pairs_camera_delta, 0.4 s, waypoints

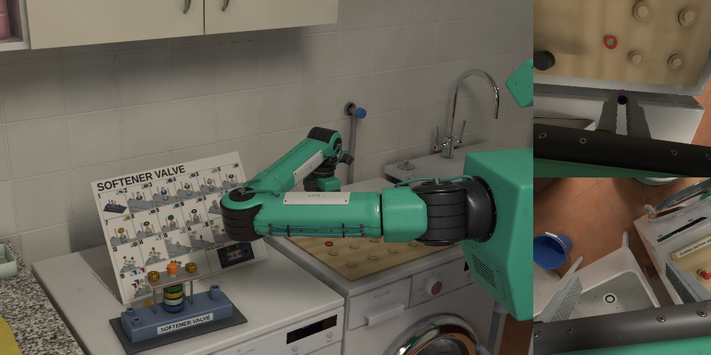R 807 -20 1882, -2 93 36, -97 8 -25, 110. L 142 103 1792, -2 93 37, 47 34 -82, 12. Base. Camera 869, 2 -93 -37

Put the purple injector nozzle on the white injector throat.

R: position x=+0 y=+0 z=+0 rotation rx=+0.1 ry=+0.0 rz=+0.0 | L: position x=-101 y=+31 z=-112 rotation rx=-0.4 ry=+0.0 rz=+0.0 grip=-12 | base forward=+0 left=+0 turn_left=+0.0
